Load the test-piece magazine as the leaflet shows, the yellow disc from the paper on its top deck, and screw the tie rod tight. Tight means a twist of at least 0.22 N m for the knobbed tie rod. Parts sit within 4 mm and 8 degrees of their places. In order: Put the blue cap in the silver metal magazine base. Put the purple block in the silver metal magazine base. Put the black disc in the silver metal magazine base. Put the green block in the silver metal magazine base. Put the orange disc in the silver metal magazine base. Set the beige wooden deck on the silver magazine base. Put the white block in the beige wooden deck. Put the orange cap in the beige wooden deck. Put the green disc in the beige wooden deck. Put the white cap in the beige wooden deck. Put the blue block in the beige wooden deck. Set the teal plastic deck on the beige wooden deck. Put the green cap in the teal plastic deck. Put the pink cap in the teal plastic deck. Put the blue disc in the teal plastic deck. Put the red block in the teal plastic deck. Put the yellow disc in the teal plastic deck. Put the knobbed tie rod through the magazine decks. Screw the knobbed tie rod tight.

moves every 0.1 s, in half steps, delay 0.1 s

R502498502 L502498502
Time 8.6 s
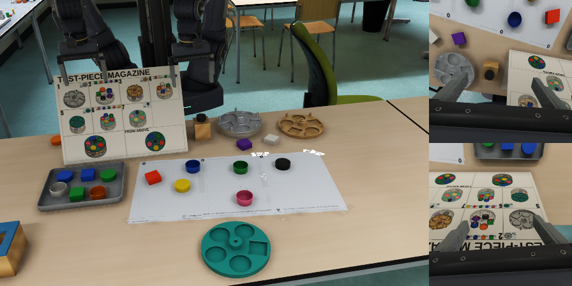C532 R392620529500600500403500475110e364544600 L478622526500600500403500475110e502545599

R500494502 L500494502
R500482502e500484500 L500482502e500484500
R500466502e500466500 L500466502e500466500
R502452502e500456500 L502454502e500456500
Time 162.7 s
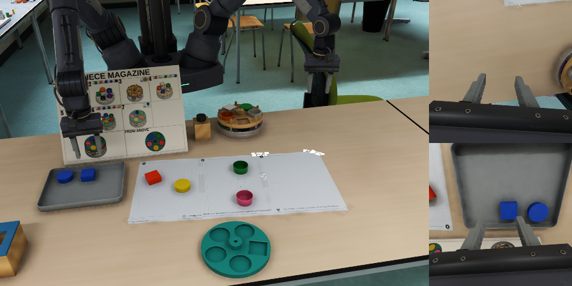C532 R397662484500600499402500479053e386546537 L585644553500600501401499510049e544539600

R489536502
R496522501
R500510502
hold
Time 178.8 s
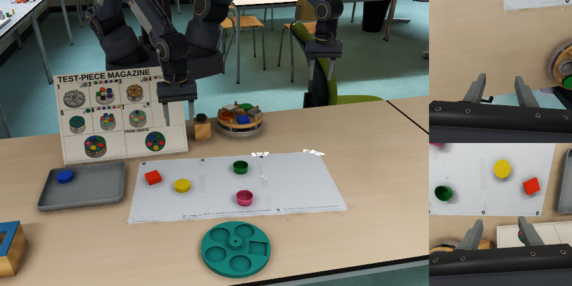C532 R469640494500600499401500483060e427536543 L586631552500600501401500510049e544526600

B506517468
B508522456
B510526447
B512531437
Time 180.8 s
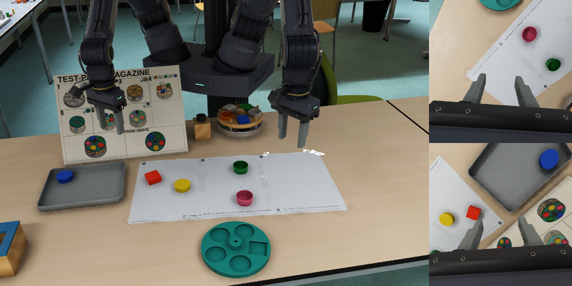C532 R419640486499600500415500553060e421536551 L545631451500600500433500574049e546526515

hold
L496502497500498500500
L489506494498494502500
L481516484498490502500
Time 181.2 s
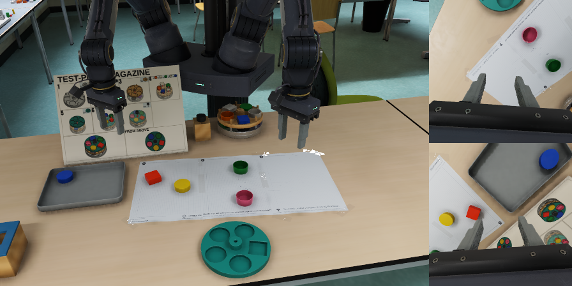C532 R419640486499600500415500553060e421536551 L545632451500600500432500573049e546527515

L473524474497486504500
L459530459495480503500
L449532449493474505500
L442536445493472505500
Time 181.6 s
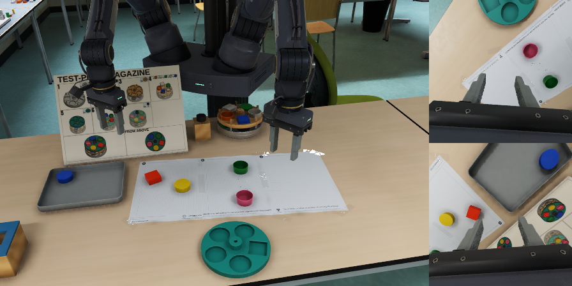C532 R419640486499600500415500553060e421536551 L538638443498600498424500564049e543531509

L442538445493470505500
L441538447491470504500
L437538448491470504503
L441536449491472504500
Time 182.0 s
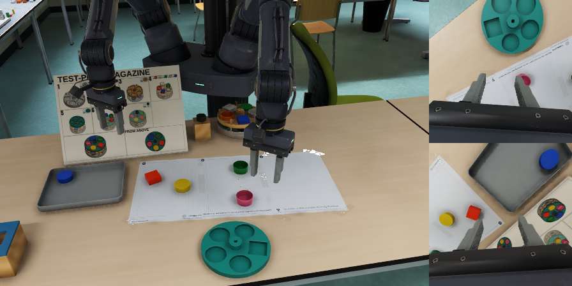C532 R419640486499600500415500553060e421536551 L527645433496600492412500548049e535541501

L443540450491470504500
L451542451491474502497
L457546452494478501500
L466548458496482501500
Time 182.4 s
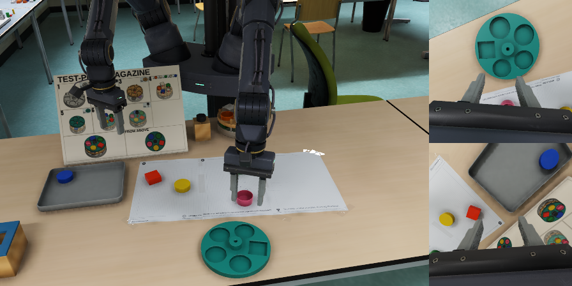C532 R419640486499600500415500553060e421536551 L514656420496599485404500527052e526552494

L474552466496484501500
L485550474496488499500
L490544480498490500500
L493530486
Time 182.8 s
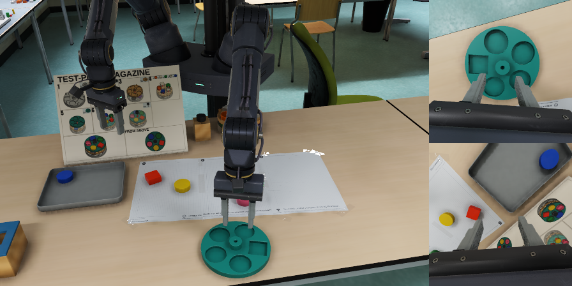C532 R419640486499600500415500553060e421536551 L509667412498599483401500516049e520566489

L493518494500498500500
L494506499498498500503
hold
hold
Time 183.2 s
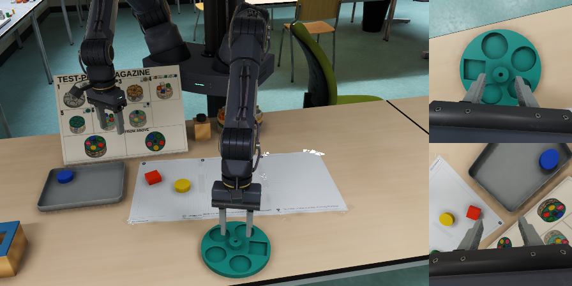C532 R419640486499600500415500553060e421536551 L508671411498599483401500514049e518573488

hold
L499498504500500500503
L499498504500500500497
hold
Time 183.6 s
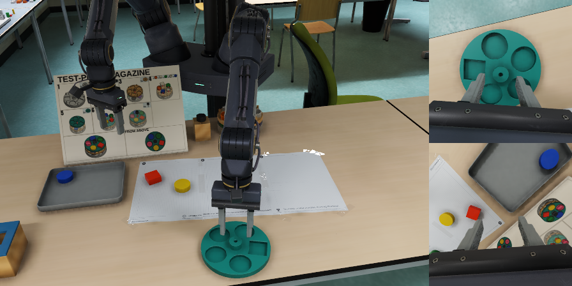C532 R419640486499600500415500553060e421536551 L508671411498599483401500514052e518573488

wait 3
L499496504
L497494504500500500503
hold
hold
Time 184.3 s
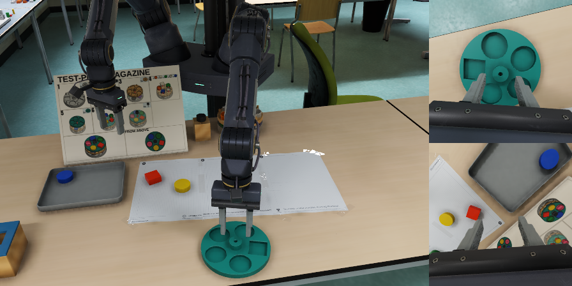C532 R419640486499600500415500553060e421536551 L508671411498599483401500514049e518573488

hold
L500498502500500500497
hold
hold
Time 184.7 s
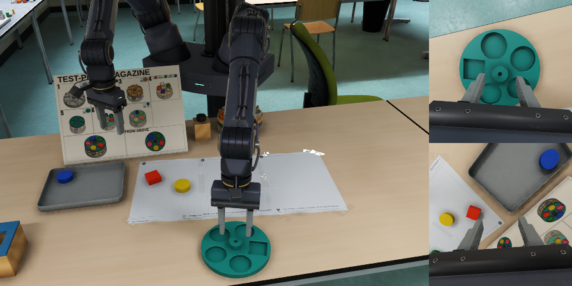C532 R419640486499600500415500553060e421536551 L508670411498599483401500514052e518573488

L500506502500500500495
L500516500500500500497
L498530500
L498538500
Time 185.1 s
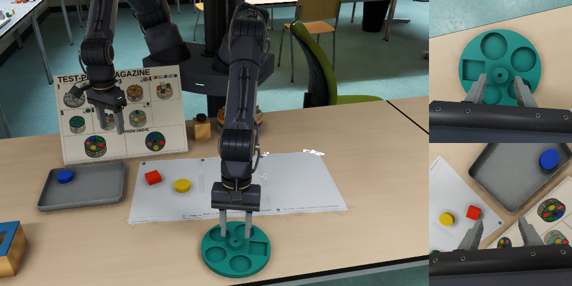C532 R419640486499600500415500553060e421536551 L508672410498599483401500514046e518575488

L500532500
L502520500
hold
L499502504
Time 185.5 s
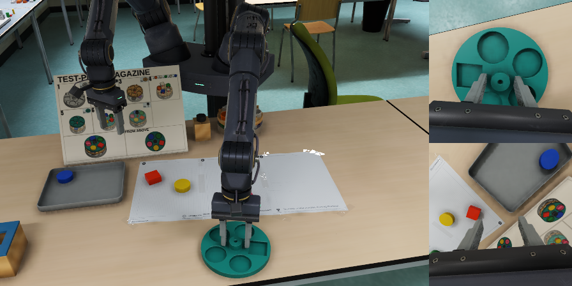C532 R419640486499600500415500553060e421536551 L508679410498599484401500514046e518582487

hold
L499500504498500500492
hold
hold
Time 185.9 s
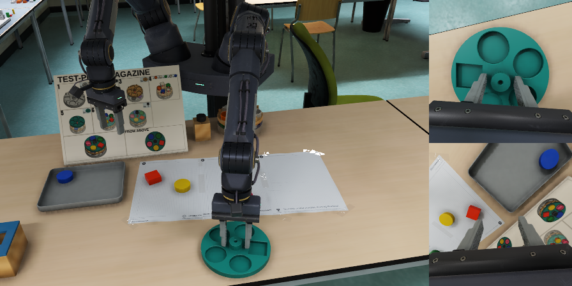C532 R419640486499600500415500553060e421536551 L508679410498598483401500514046e518582487

hold
L499500504500500500492
hold
L499500504500500500492
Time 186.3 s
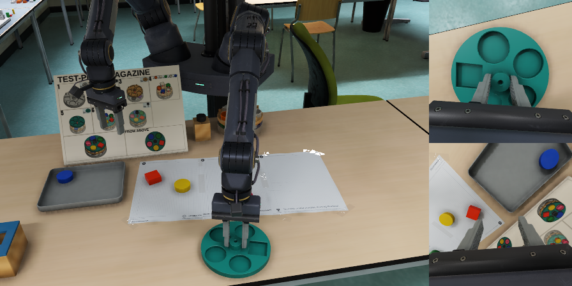C532 R419640486499600500415500553060e421536551 L508679410498598483401500514032e518582487

hold
L499500504500500500492
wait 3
L499494504
L499486504
L499472504
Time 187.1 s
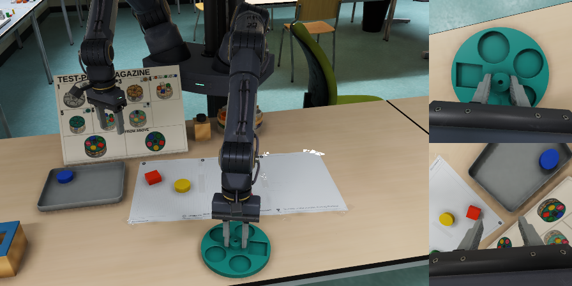C532 R419640486499600500415500553060e421536551 L508679410498598483401500514031e518581487

L499458506
L500452508
L500448508
L499446514500502500500
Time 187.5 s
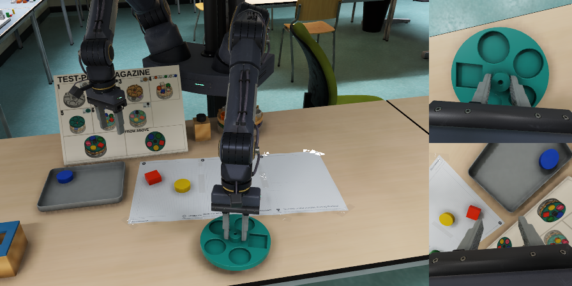C532 R419640486499600500415500553060e421536551 L508673411498598483401500514031e518574488

L499446526500506500500
L501448545500508500500
L500456559502510500500
L498464569502512498500
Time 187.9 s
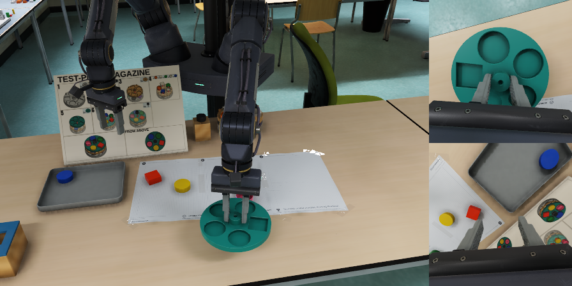C532 R419640486499600500415500553060e421536551 L508662416497598483401500517031e520560491

L495470576500514500500
L494474578500516500500
L497478577500516500500
L499480577500514500500
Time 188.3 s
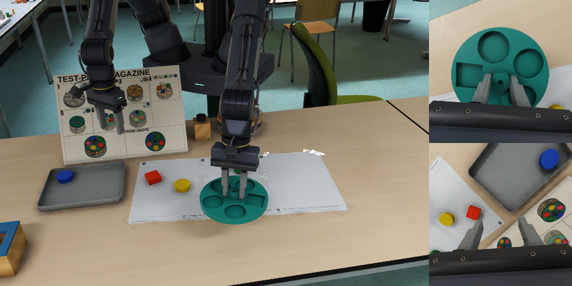C532 R419640486499600500415500553060e421536551 L508656429495598483403500526031e522544498

L500480580500514500500
L499478577502514500500
L499478577502516498500
L500480571500514498500
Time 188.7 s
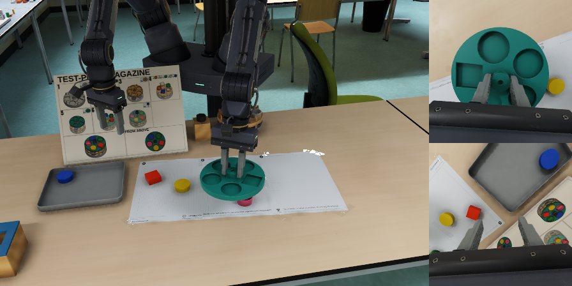C532 R419640486499600500415500553060e421536551 L507652447493598484407500538031e525533505

L501482566500512500500
L503484556500510500500
L502486541500508500500
L502490529
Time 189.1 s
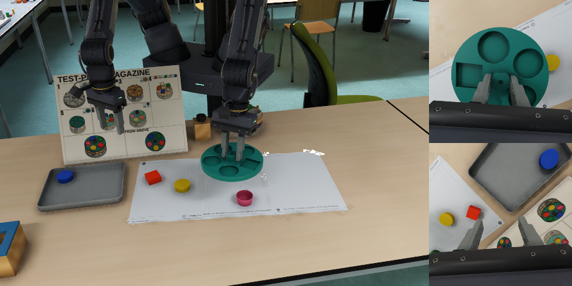C532 R419640486499600500415500553060e421536551 L507648461492598484411500546031e527526512

L502492519502502500500
hold
hold
hold
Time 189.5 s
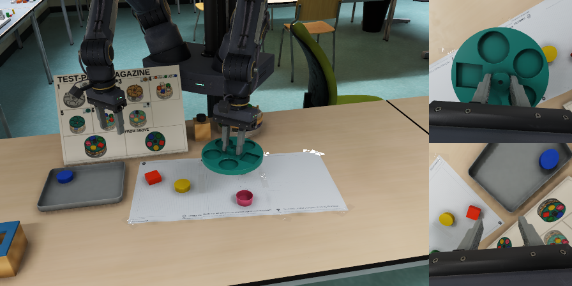C532 R419640486499600500415500553060e421536551 L508647465492599485413500548031e528524514

B500499502
B499495511
B498488523
B498482535
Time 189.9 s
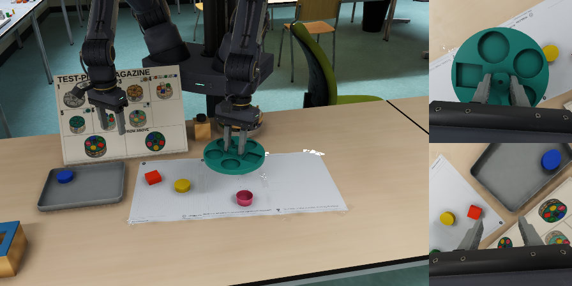C532 R421641485499600500414500551060e421536551 L510647466492599485411500546031e529524515

L497496505498500500500 B497477545
B497472556
B497468564
B496465571
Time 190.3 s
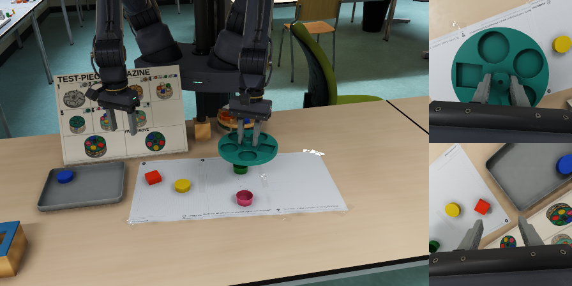C532 R430640483499600500408500538060e421536548 L521647477494599484406500533031e532524526

B496463576
L498496502 B496462577
B496461578
B496461578
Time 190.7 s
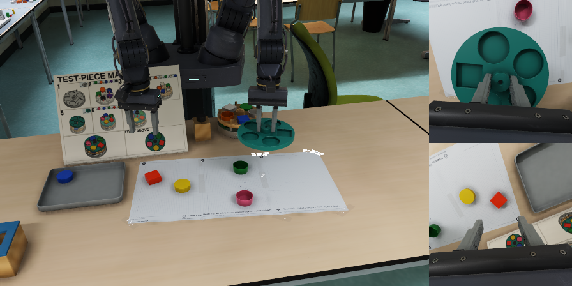C532 R446640481499600500401500517060e422536542 L536647496498599483401500511031e536524546

B497463574
B497467567
B497470560
B497476549
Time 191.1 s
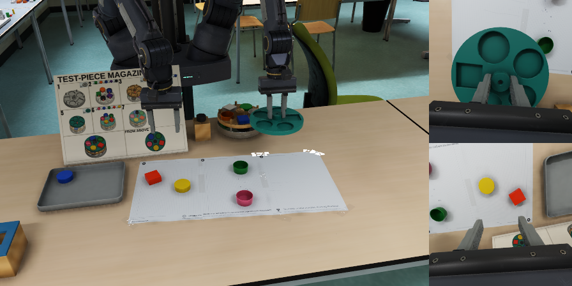C532 R461640483500600500400500495060e425536537 L545647516502599483401500490031e534524566

B497480540
B498486527
B499492516
hold
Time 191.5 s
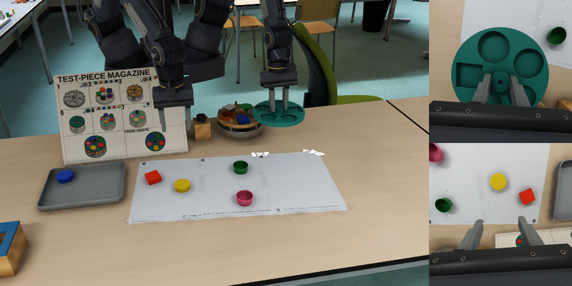C532 R467640485500600499401500485060e426536535 L548647527504599483402500479031e532524577

hold
hold
hold
hold
R490500500 L493498505
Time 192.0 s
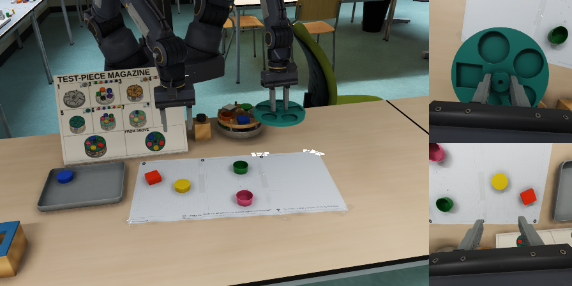C532 R468640485500600499401500485060e426536535 L548647527504599483402500479031e532524578

R482500500500498500500 L490500510500502500500
R466502497 L482500521500506500500
R448504496500496500500 L473500531500510500500
R430508492500494500500 L465502540500512500500
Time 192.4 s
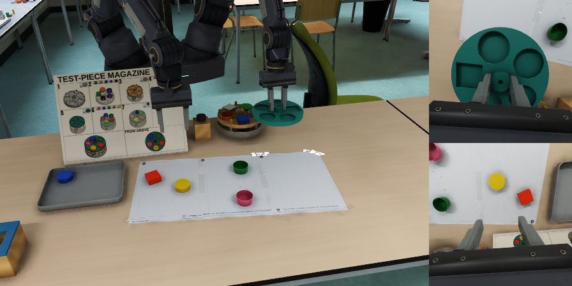C532 R464641485500600499401500484060e424535535 L546648529503599483402500481031e531523578

R418508490500494500500 L460504547500512500500
R412510490500494500500 L459504551500514500500
R408510490500492500500 L458504555500514500500
R406508489500492500500 L458504555500514500500
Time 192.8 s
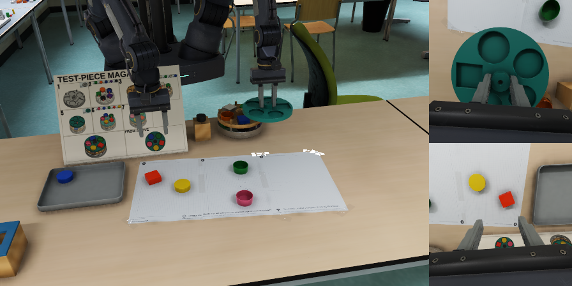C532 R450643483500600499402500480060e415533533 L540649537502599483401500489031e530520582

R404506489500492500500 L456504556500514500500
R405504485500492500500 L454504554500514500500
R404504483500494500500 L450504553500514500500
R403506484500494500500 L451504551502514500500
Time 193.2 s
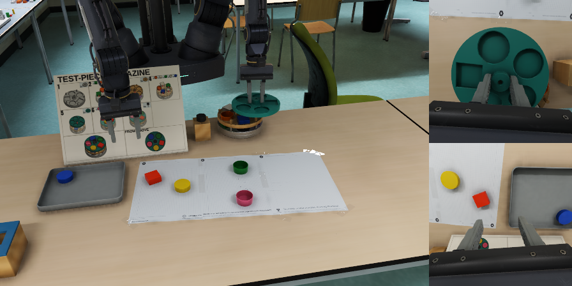C532 R428645479500600499404500473060e402532531 L529650550500598483400500501031e527518583

R400510490500492500500 L455506552502514500500
R402516499500492500500 L462512545500512500500
R407522506500494500500 L473518533500510500500
R410528510500494502500 L484524519
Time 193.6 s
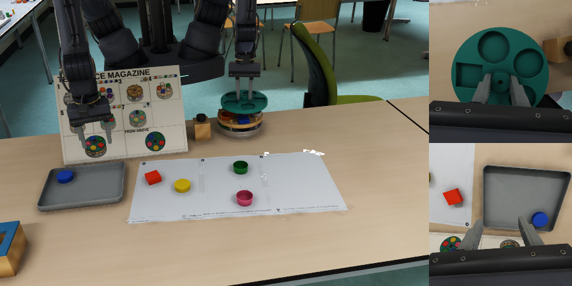C532 R407647476500600500405500468060e390533530 L520652560498599483401500511031e522517581

R413536517500494502503 L493528507
R418540524500494500500 L498524502
R423542529 L500516502
R431544529498496500500 L500506502
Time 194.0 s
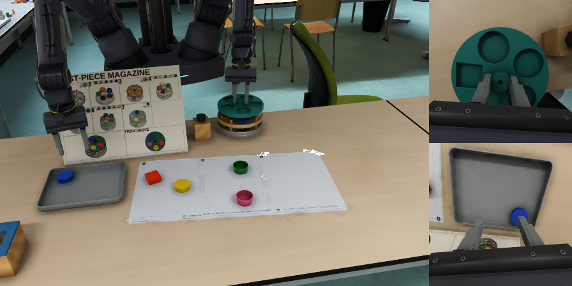C532 R388655479500600500407500464060e380535529 L518658562498599484401500513031e522522573

R440550525498496502495
R460554518
R482550511500500500500
R493536505500500500505
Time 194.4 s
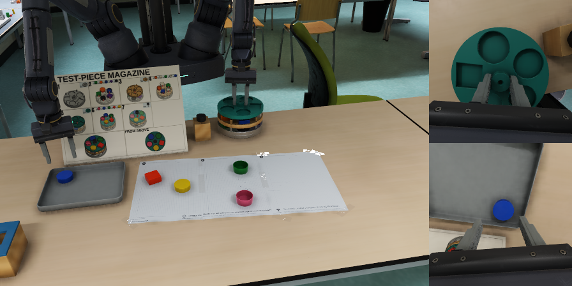C532 R376666484500600499408500462063e373541527 L518659562498599483401500513031e522523571

R497520504
R499508504 L500498502498500500500
hold
hold
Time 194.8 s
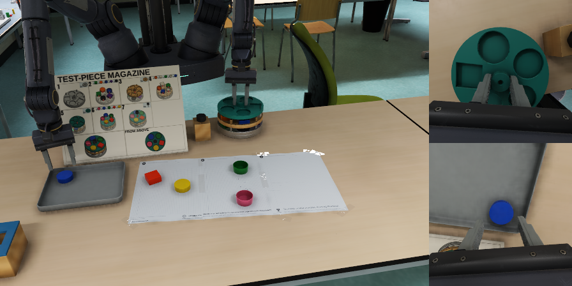C532 R375671485500600499408500462058e372545525 L518659562498599483401500513031e522523571

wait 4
L502498502
R502500500 L504500503
R504498501
hold
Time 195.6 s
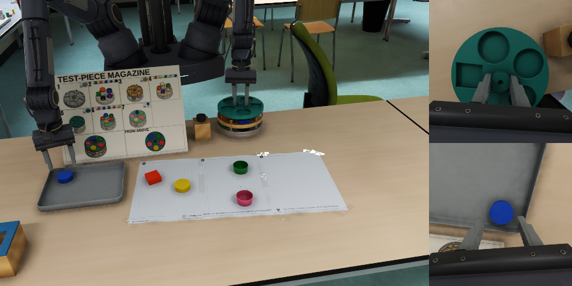C532 R375671485500600499408500462058e372545525 L518659562498598483401500513031e522523571

hold
hold
hold
L497500504
hold
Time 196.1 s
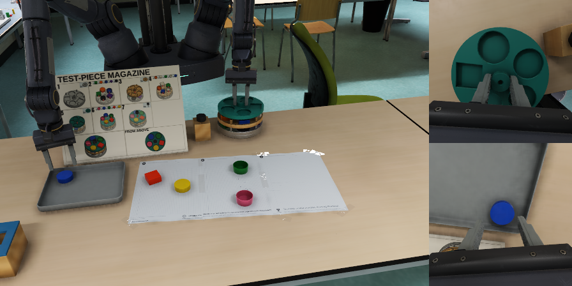C532 R375671485500600499408500462058e372545525 L518659562498598483401500513031e522523571

L498500502
L498500502
hold
hold
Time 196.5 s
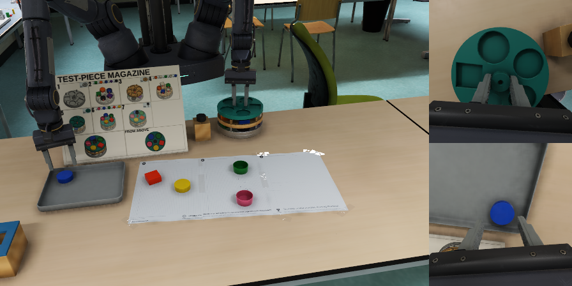C532 R376671485500600499408500462058e372545525 L517659562498598483401500513031e522524570

hold
L500500502
L500502502
L500504502
L500504502
R500500502 L500504502
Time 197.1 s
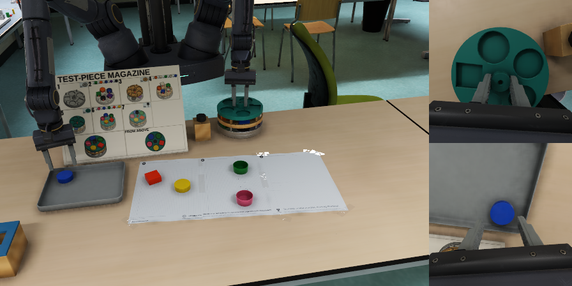C532 R376671485500600499408500462058e372545525 L517660562498599483401500513031e522525569

L500502500
hold
hold
L500500502
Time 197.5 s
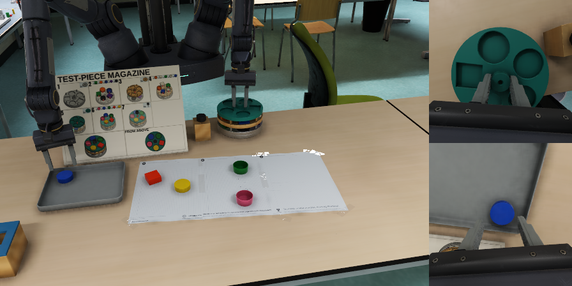C532 R375671485500600499408500462058e372545525 L517661562498598483401500513031e522525568

L502500502
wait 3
L500500502
hold
L500500502500500500515
L500500502500500500513
hold
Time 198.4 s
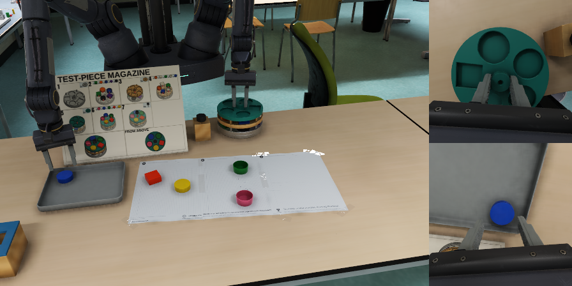C532 R375672485500600499408500462058e372545525 L517661562498598483401500513031e522525568

hold
hold
hold
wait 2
L502492502
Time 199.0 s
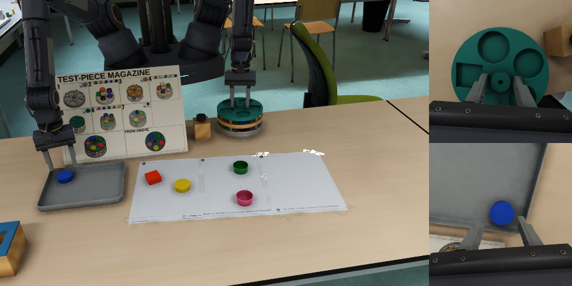C532 R375672485500600499408500462058e372545525 L517661562498598483401500513044e522525568

L502482500
L500466500
L497454495500502500506
L495458473502504498500
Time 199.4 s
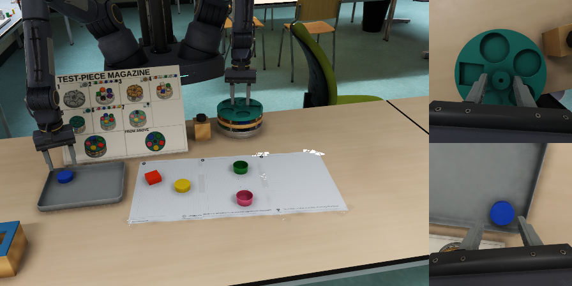C532 R375672485500600499408500462058e372545525 L517657562498598483401500513044e522521573

L495468442506508499500
L498486418508512500500
L501500406508512500504
L499510406506512499500
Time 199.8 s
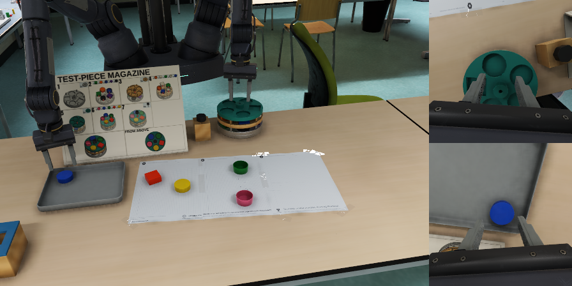C532 R375672485500600499408500462058e372545525 L517650551498599487402500519050e519517579

L495514403507514497503
L493514405507514497500
L492512407507512497504
L496512407507512497500
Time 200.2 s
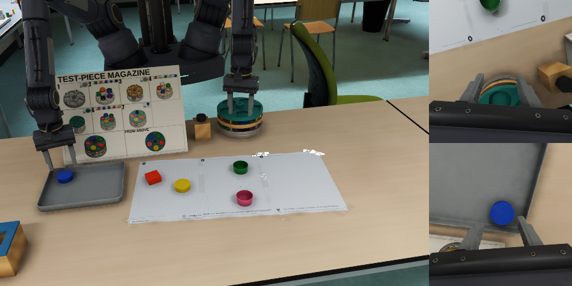C532 R375672485500600499408500462058e372545525 L516653530498600493404500528057e519524568

L497514405507514497500
L495518405505514497500
L491522413504512499503
L493534423502512498500
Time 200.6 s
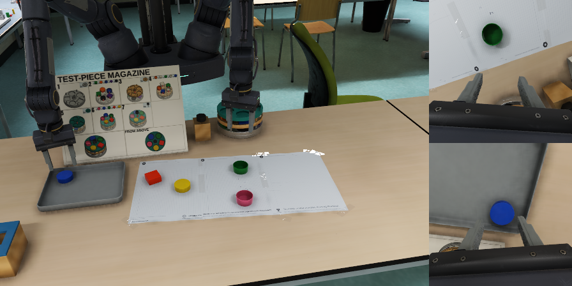C532 R375672485500600499408500462058e372545525 L515657509500600499407500537061e518535557

L497546436500512498500
L499550457
L501550476498504500500
L502538490
